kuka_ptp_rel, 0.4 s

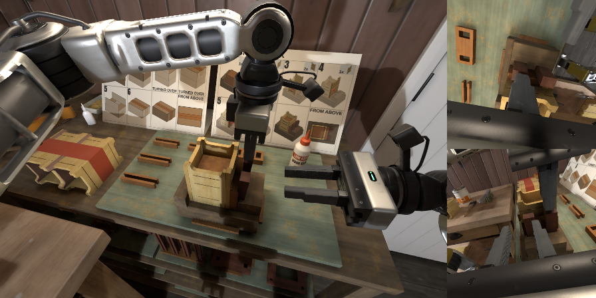R joints 15 33 -15 124 103 -68 133, 344 -42 176, 0 98 -18, 100 0 1, 33. L joints 97 22 -84 100 99 -97 -10, 402 37 171, 0 0 -100, -100 -1 0, 0. Torso joints 430. Base. Head 14 42. Camera 121 20 430, 72 18 -67, 24 -97 0

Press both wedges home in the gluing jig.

L: PTP_REL {A1 -0.28, A2 -0.10, A3 -0.19, A4 -0.20, A5 -0.33, A6 0.22, A7 -0.16}
L: GRIP(0.1)
